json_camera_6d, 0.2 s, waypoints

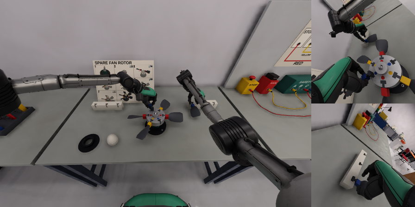R 252 -6 682, 0 73 68, 100 -2 1, 19, tips 15 23 124, 15 71 125, 7 43 74, -10 40 66, -21 39 59. L -31 10 594, -1 69 72, -87 35 -36, 3, tips 15 -34 124, 16 -59 125, 7 -45 63, -10 -42 56, -22 -42 51. Base. Head 0 39. Camera 537, 0 -73 -68
{"right": {"position": [0.252, -0.006, 0.682], "rotation": [-0.019, -0.684, 0.729, 1.000, -0.015, 0.011], "gripper": 0.019, "thumb": [0.015, 0.023, 0.124], "index": [0.015, 0.071, 0.125], "middle": [0.007, 0.043, 0.074], "ring": [-0.010, 0.040, 0.066], "little": [-0.021, 0.039, 0.059]}, "left": {"position": [-0.031, 0.010, 0.594], "rotation": [0.499, 0.628, -0.596, -0.866, 0.351, -0.355], "gripper": 0.003, "thumb": [0.015, -0.034, 0.124], "index": [0.016, -0.059, 0.125], "middle": [0.007, -0.045, 0.063], "ring": [-0.010, -0.042, 0.056], "little": [-0.022, -0.042, 0.051]}, "base": [0.000, 0.000, 0.000], "head": [0.001, 0.681]}

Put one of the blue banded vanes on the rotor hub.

{"right": {"position": [0.253, -0.006, 0.682], "rotation": [-0.019, -0.684, 0.729, 1.000, -0.015, 0.011], "gripper": 0.019, "thumb": [0.015, 0.023, 0.124], "index": [0.015, 0.070, 0.125], "middle": [0.007, 0.043, 0.074], "ring": [-0.010, 0.040, 0.066], "little": [-0.021, 0.039, 0.059]}, "left": {"position": [-0.031, 0.011, 0.595], "rotation": [0.499, 0.632, -0.593, -0.866, 0.353, -0.354], "gripper": 0.000, "thumb": [0.019, -0.066, 0.108], "index": [0.023, -0.027, 0.108], "middle": [0.007, -0.045, 0.063], "ring": [-0.010, -0.043, 0.056], "little": [-0.022, -0.042, 0.051]}, "base": [0.000, 0.000, 0.000], "head": [0.001, 0.681]}
